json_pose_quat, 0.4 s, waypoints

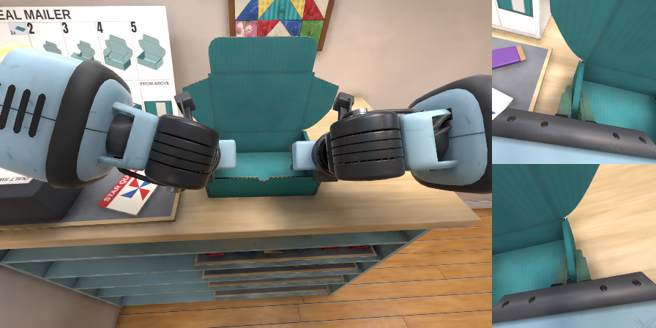R 535 -155 878, 67 -2 -74, -2 -100 1, 9. L 546 55 885, 71 -2 -71, -2 -100 1, 10. Base. Head -3 46. Camera 232 -4 1181, 70 -4 -72, -5 -100 0
{"right": {"position": [0.535, -0.155, 0.878], "rotation": [0.007, 0.933, -0.009, 0.360], "gripper": 0.009}, "left": {"position": [0.546, 0.055, 0.885], "rotation": [0.007, 0.923, -0.007, 0.384], "gripper": 0.010}, "base": [0.000, 0.000, 0.000], "head": [-0.051, 0.800]}

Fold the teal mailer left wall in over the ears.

{"right": {"position": [0.535, -0.156, 0.878], "rotation": [0.009, 0.931, -0.008, 0.364], "gripper": 0.000}, "left": {"position": [0.546, 0.056, 0.869], "rotation": [0.000, 0.924, -0.002, 0.383], "gripper": 0.008}}
